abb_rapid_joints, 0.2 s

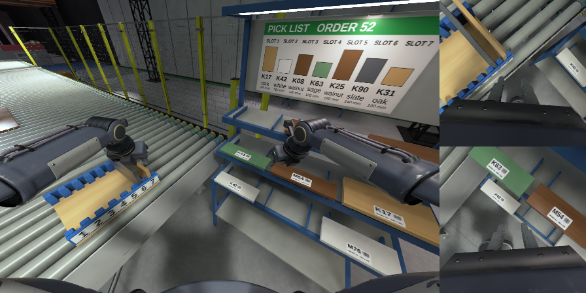R joints 15 6 26 97 -25 57 6, 489 -231 428, 42 7 -90, 17 -98 0, 34. L joints 23 5 25 94 -29 59 16, 488 319 432, 42 7 -91, 16 -99 0, 34. Torso joints 529. Base. Head 0 37. Camera 58 -1 837, 80 0 -61, 0 -100 0
T_ROB_R: MoveAbsJ [15.4,6.2,26.3,96.8,-25.1,57.1,5.7], vmax, fine, tool0;
T_ROB_R: g_MoveTo 33.9;
T_ROB_L: MoveAbsJ [23.2,4.7,24.5,93.7,-28.7,58.7,15.9], vmax, fine, tool0;
T_ROB_L: g_MoveTo 33.8;
Set_torso [528.9];
Set_base [0.0,0.0,0.0];
Set_head [0.1,37.2];

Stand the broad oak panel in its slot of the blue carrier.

T_ROB_R: MoveAbsJ [15.3,6.2,26.4,96.8,-25.3,57.2,6.0], vmax, fine, tool0;
T_ROB_L: MoveAbsJ [23.3,4.7,24.4,93.7,-28.6,58.6,15.7], vmax, fine, tool0;
Set_base [-30.3,-12.3,-6.1];
